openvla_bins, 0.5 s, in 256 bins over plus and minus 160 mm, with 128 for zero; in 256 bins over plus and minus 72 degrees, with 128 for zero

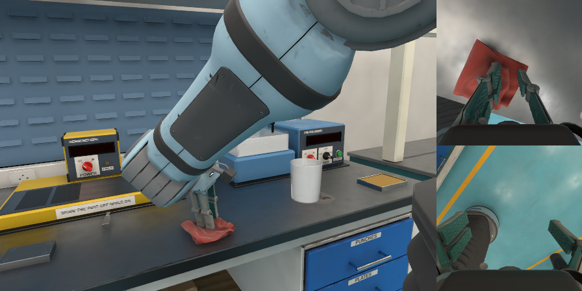R 839 37 428, 4 98 21, 93 4 -37, 120. L -22 173 683, 13 92 37, 48 -39 79, 28. Camera 339, -4 -98 -21

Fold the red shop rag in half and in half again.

128 128 128 128 128 128 255 127 132 126 118 127 133 16
